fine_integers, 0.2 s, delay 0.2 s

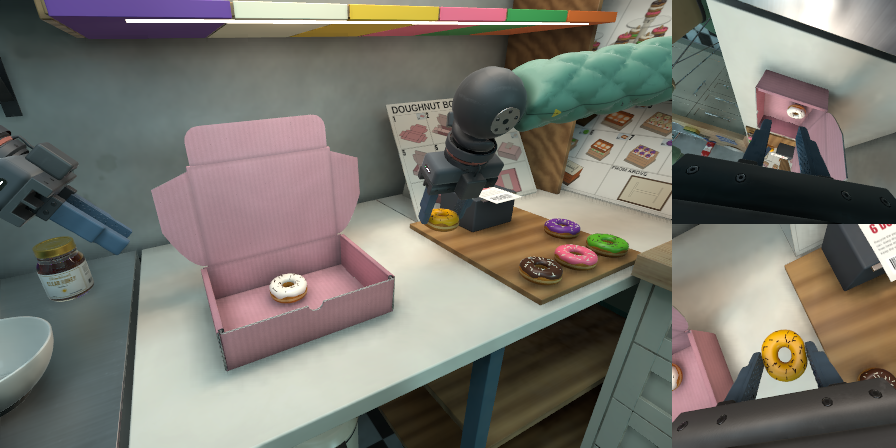R 635 -278 116, 41 -14 -90, -32 -95 0, 55. L 705 198 183, -14 -63 -76, 99 -10 -10, 33. Base. Camera 246 170 354, 78 -47 -40, -53 -85 -4
63476,-27831,11598,29543,-4780,6741,5542,70513,19761,18283,19227,18004,-8032,3329,0,0,0

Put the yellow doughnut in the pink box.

65676,-19587,11665,30458,-1308,6980,5508,70495,19818,18331,19228,18003,-8022,3329,3,-1,2
